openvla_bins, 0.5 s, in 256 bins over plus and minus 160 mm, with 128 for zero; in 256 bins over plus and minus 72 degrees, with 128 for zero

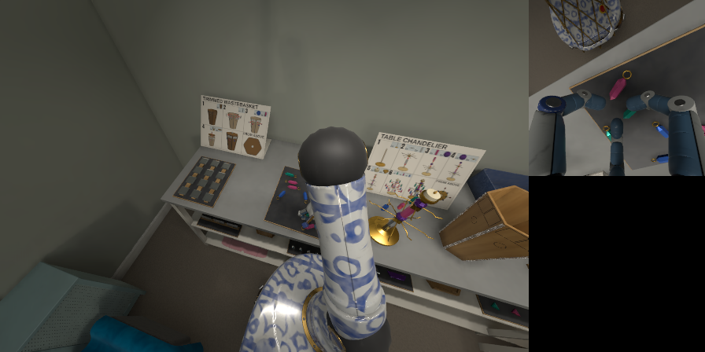R 210 196 764, 1 61 79, -26 -76 59, 31, tips 0 -25 132, 20 11 131, -20 12 131. Base. Head 20 52. Camera 1608, 0 -61 -79

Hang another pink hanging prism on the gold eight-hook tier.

126 129 130 128 128 128 61 128 128 129 130 129 130 126 129 130 128 128 128 128 128
